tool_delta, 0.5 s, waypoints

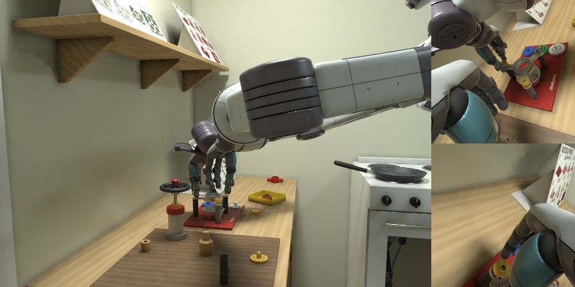R -80 343 1339, -1 100 -1, -17 1 99, 19, tips 21 31 153, 23 86 155, 9 55 92. L 18 268 1113, 0 100 0, 52 0 -85, 49, tips 21 -23 153, 30 -93 155, 6 -93 154. Base. Camera 457, 0 12 99, 100 1 0

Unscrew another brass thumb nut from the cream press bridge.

R499499500499498518501t500500500i500500500m499500500 L500500500500500500501t500500500i500501500m500501500
